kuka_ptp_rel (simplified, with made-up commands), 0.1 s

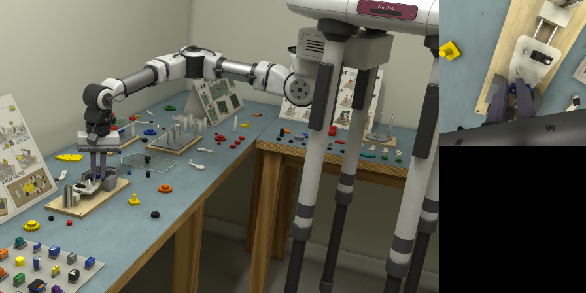R joints -9 94 -102 81 -84 79 -52, 635 440 69, 0 0 -100, 64 77 0, 12. Torso joints 679. Base. Camera -372 1383 661, 51 -79 -34, -82 -57 9

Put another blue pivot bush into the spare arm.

PTP_REL {A1 -0.03, A2 -0.22, A3 -0.17, A4 -0.05, A5 -0.18, A6 -0.20, A7 0.01}
GRIP(0.0)
